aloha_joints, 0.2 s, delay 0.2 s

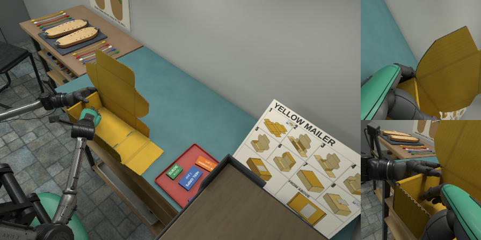R joints 27 26 -40 108 50 -55 12, 447 38 25, -11 44 -89, 79 58 19, 94, tips 16 -8 123, 21 97 126, 4 106 125, -12 106 122, -28 104 102. L joints 6 14 -9 90 119 -29 1, 547 87 82, 26 -93 24, -96 -24 13, 85, tips 25 3 125, 21 -97 126, 4 -98 125, -12 -99 122, -27 -106 101. Torso joints 272. Base. Camera 254 -634 826, 50 40 -76, 71 -70 10
[0.112, 0.240, -0.165, 1.578, 2.080, -0.508, 0.013, 0.89, 0.025, 0.003, 0.125, 0.021, -0.097, 0.126, 0.004, -0.098, 0.125, -0.012, -0.099, 0.122, -0.027, -0.106, 0.101, 0.463, 0.459, -0.692, 1.886, 0.878, -0.955, 0.205, 0.98, 0.016, -0.008, 0.123, 0.021, 0.097, 0.126, 0.004, 0.106, 0.125, -0.012, 0.106, 0.122, -0.028, 0.104, 0.102, 0.272, 0.000, 0.000, 0.000]

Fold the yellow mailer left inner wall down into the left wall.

[0.112, 0.212, -0.147, 1.548, 2.095, -0.539, -0.033, 0.83, 0.016, -0.002, 0.125, 0.021, -0.096, 0.126, 0.004, -0.098, 0.125, -0.012, -0.098, 0.122, -0.028, -0.105, 0.102, 0.476, 0.432, -0.710, 1.872, 0.856, -0.963, 0.220, 0.97, 0.016, -0.007, 0.123, 0.021, 0.095, 0.127, 0.004, 0.106, 0.125, -0.012, 0.106, 0.122, -0.028, 0.104, 0.102, 0.271, 0.000, 0.000, 0.000]
